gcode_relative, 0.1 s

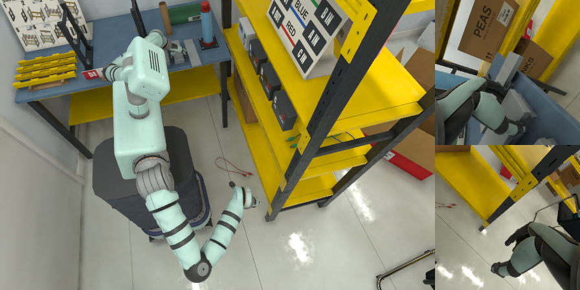R 393 -287 714, -33 0 -94, 94 1 -33, 25, tips 13 13 105, 13 66 105, 5 36 63. L 248 634 828, 0 26 -97, -100 0 0, 51, tips 13 -6 105, 18 -69 105, 4 -69 105. Base. Camera 241 -586 1829, 8 50 -86, 97 -23 -5

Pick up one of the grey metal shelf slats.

T2 G91 G1 X0.2 Y-7.4 Z-0.8 A0.0 B0.0 C0.0 S36.3
